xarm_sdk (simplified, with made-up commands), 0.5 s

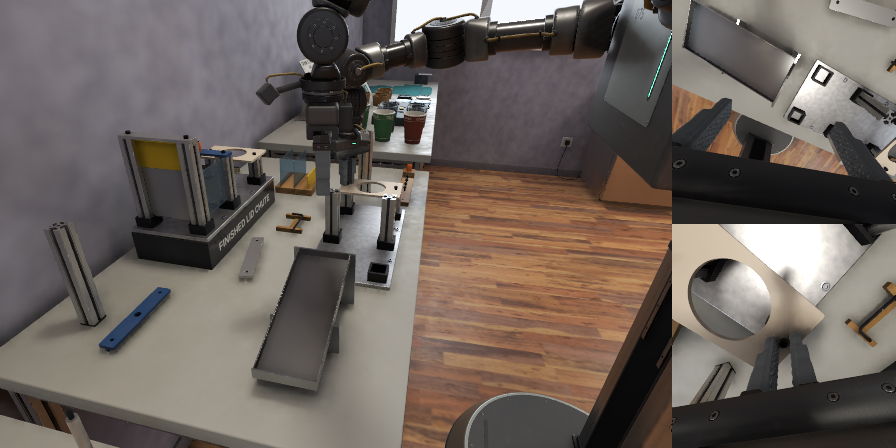R 648 -210 906, 0 0 -100, 57 82 0, 14. L 586 165 1067, 0 0 -100, 30 -95 0, 110. Base. Camera 385 748 1301, 26 -84 -47, -95 -30 1
right.set_servo_cartesian([648.4, -209.9, 906.0, -180.0, -0.2, 145.1])
right.set_gripper_position(110)
left.set_servo_cartesian([585.8, 164.9, 1066.6, -179.9, 0.3, 17.7])
left.set_gripper_position(850)
base.move(0.0, 0.0, 0.0)

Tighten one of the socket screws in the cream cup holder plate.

right.set_servo_cartesian([647.9, -210.1, 906.0, -180.0, -0.1, 211.2])
right.set_gripper_position(153)
left.set_servo_cartesian([585.5, 164.9, 1066.9, -179.9, 0.2, 17.7])
base.move(-0.1, 0.0, 0.0)
